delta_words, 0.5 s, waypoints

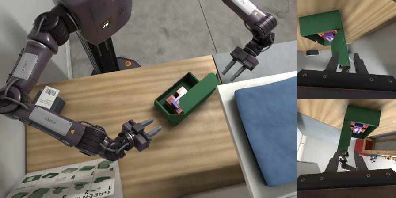R 28 819 179, 72 48 50, -66 28 70, 37. L 367 869 418, -62 48 -62, 57 -26 -78, 37. Base. Camera 1054, 1 94 33, 100 -1 0

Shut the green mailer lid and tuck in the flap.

R right 52 down 52 near 4 tipaway 1 L right 1 down 2 tipaway 0 B500500500
